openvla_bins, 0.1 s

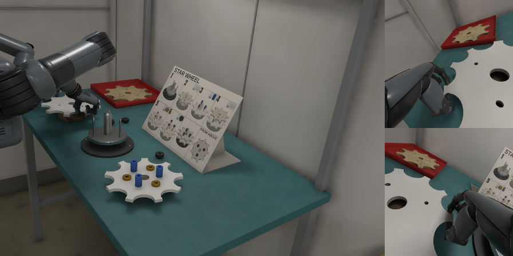R -440 -53 1563, -17 81 55, 85 -16 50, 6, tips 16 29 107, 25 59 109, 6 44 67, -13 40 60. L -631 -123 1673, 9 91 40, -16 41 -90, 6, tips 16 -29 107, 25 -60 108, 6 -44 67, -13 -40 59. Base. Camera 1539, 9 -91 -41

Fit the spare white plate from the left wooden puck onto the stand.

131 115 120 128 128 128 0 128 128 128 128 128 128 128 128 128 128 129 127 131 115 120 128 128 128 0 128 128 128 128 128 128 128 128 127 128 128 128 128 128 128
